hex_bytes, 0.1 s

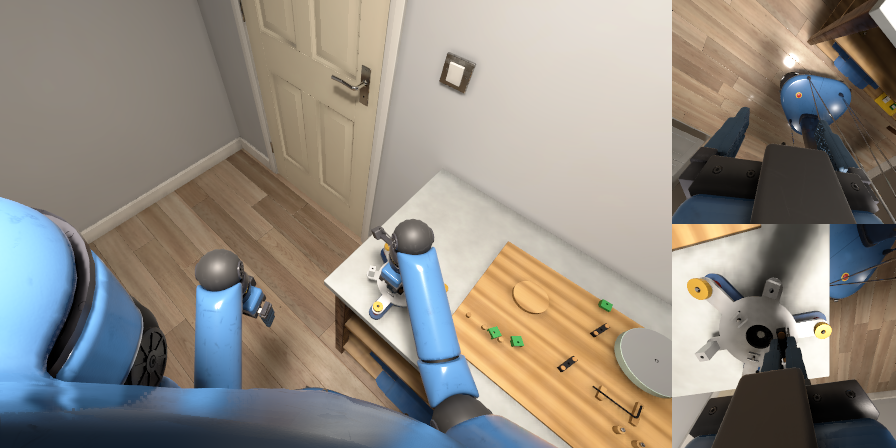R 148 747 318, 0 100 0, -69 1 -72, 11. L -201 726 240, 0 100 0, 95 0 -31, 94. Base. Camera 836, 0 83 56, 100 0 0

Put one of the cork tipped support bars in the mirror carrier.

7FE7FF836800800800FFF800800800800800800000800800800
